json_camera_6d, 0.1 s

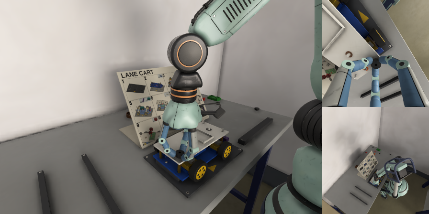R 52 120 422, 0 93 37, -50 32 -80, 19, tips 0 -16 146, 16 9 146, -16 9 146. Base. Camera 360, 0 -93 -37
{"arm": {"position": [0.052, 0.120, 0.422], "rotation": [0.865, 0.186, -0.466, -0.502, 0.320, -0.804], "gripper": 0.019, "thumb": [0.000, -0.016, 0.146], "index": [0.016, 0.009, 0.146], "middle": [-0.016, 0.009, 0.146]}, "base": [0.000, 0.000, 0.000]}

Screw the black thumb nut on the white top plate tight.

{"arm": {"position": [0.053, 0.120, 0.422], "rotation": [0.515, 0.310, -0.799, -0.857, 0.189, -0.479], "gripper": 0.004, "thumb": [0.000, -0.005, 0.140], "index": [0.000, 0.000, 0.137], "middle": [-0.002, 0.001, 0.138]}, "base": [0.000, 0.000, 0.000]}
